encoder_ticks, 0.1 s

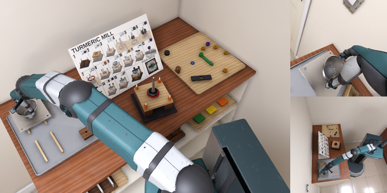R joints 54 72 52 19 0, 519 -608 113, 0 0 -100, 59 -81 0, 83, tips 16 -2 125, 21 96 125, 4 96 125. Torso joints 861. Base. Camera 205 178 1029, -16 -60 -78, -96 28 -1
2663,2871,2641,2260,2046,83,16,-2,125,21,96,125,4,96,125,861,0,0,2048

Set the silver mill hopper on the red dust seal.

2663,2791,2735,2247,2046,68,17,28,124,20,76,126,4,85,125,861,0,0,2048
